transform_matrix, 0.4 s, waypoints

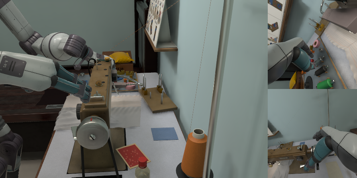R 552 -452 306, 12 70 -71, 98 -18 0, 119, tips 21 -14 152, 30 130 154, 6 130 155. L 574 228 64, 3 47 -88, -99 -14 -10, 12, tips 21 -35 153, 23 -80 154, 9 -54 93. Base. Camera 750 -984 547, -3 91 -41, 100 3 -2
right matrix: 0.127 0.984 0.124 0.552 0.695 -0.177 0.696 -0.452 0.707 -0.002 -0.707 0.306; gripper: 0.119; thumb: 0.021 -0.014 0.152; index: 0.030 0.130 0.154; middle: 0.006 0.130 0.155
left matrix: 0.170 -0.985 0.027 0.574 -0.873 -0.138 0.468 0.228 -0.457 -0.103 -0.883 0.064; gripper: 0.012; thumb: 0.021 -0.035 0.153; index: 0.023 -0.080 0.154; middle: 0.009 -0.054 0.093
base: 0.000 0.000 0.000

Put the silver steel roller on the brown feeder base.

right thumb: 0.021 -0.013 0.152
left matrix: 0.159 -0.987 0.019 0.574 -0.863 -0.129 0.487 0.234 -0.479 -0.094 -0.873 0.028; index: 0.023 -0.081 0.154; middle: 0.008 -0.054 0.093
